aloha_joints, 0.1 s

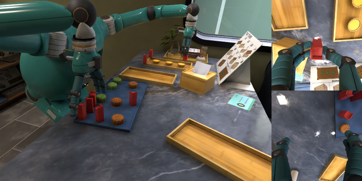R joints 116 121 -68 120 -68 96 120, 382 -419 187, 0 0 -100, 0 100 0, 126, tips 0 -75 146, 12 74 147, -12 74 147. L joints 123 81 -76 82 -79 97 112, 590 345 162, 1 -1 -100, 13 99 -1, 19, tips 0 19 145, 12 -18 146, -12 -18 147. Torso joints 281. Base. Camera 667 -840 472, -28 84 -46, 94 33 4
[2.152, 1.414, -1.332, 1.433, -1.375, 1.684, 1.960, 0.15, 0.000, 0.019, 0.145, 0.012, -0.018, 0.146, -0.012, -0.018, 0.147, 2.032, 2.104, -1.181, 2.102, -1.180, 1.678, 2.096, 1.00, 0.000, -0.075, 0.146, 0.012, 0.074, 0.147, -0.012, 0.074, 0.147, 0.281, 0.000, 0.000, 0.000]

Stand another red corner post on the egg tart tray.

[2.150, 1.403, -1.336, 1.366, -1.389, 1.688, 1.993, 0.04, 0.000, 0.004, 0.139, 0.012, -0.006, 0.142, -0.012, -0.006, 0.142, 2.032, 2.105, -1.181, 2.102, -1.180, 1.677, 2.096, 1.00, 0.000, -0.075, 0.146, 0.012, 0.074, 0.147, -0.012, 0.074, 0.147, 0.281, 0.000, 0.000, 0.000]
